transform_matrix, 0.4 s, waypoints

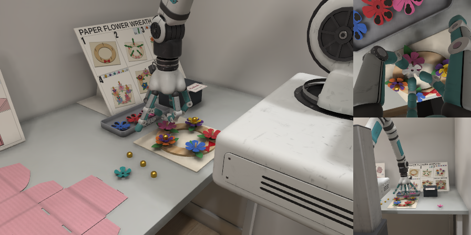R 498 -117 51, 0 0 -100, -98 -19 1, 30, tips 0 -24 132, 97 -32 141, 13 18 132, -13 18 133, -102 -33 139. Base. Camera 16 496 442, 53 -72 -45, -80 -60 3
matrix: 0.194 -0.981 -0.005 0.498 -0.981 -0.194 -0.004 -0.117 0.003 0.005 -1.000 0.051; gripper: 0.030; thumb: 0.000 -0.024 0.132; index: 0.097 -0.032 0.141; middle: 0.013 0.018 0.132; ring: -0.013 0.018 0.133; little: -0.102 -0.033 0.139
base: 0.000 0.000 0.000

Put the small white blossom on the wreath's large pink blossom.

matrix: 0.198 -0.980 -0.003 0.501 -0.980 -0.198 -0.004 -0.118 0.004 0.004 -1.000 0.045; gripper: 0.027; thumb: 0.000 -0.023 0.131; middle: 0.012 0.017 0.131; ring: -0.012 0.017 0.132; little: -0.104 -0.034 0.137
base: 0.000 0.000 -0.001
